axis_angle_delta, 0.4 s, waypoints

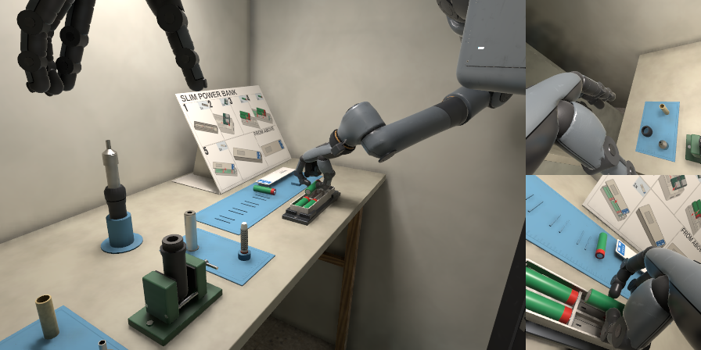R 273 -393 843, -3 -11 -99, 63 -78 7, 5, tips 17 31 108, 25 59 109, 6 45 64, -14 43 57. L 602 73 1142, 0 0 -100, -100 0 0, 96, tips 17 13 122, 29 -106 123, 6 -107 125, -18 -107 121. Base. Camera 529 403 1159, -14 -93 -33, -99 15 1

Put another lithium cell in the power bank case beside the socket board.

right position: 0.0 0.0 -0.2; rotation: 0.16 0.97 -0.19 0.1; gripper: 0.0; thumb: 0.1 0.7 -0.3; index: 0.0 -0.7 -0.4; middle: 0.0 0.0 0.0; ring: 0.0 0.0 0.1
left position: 0.0 -0.1 0.0
base: 0.0 0.0 0.0
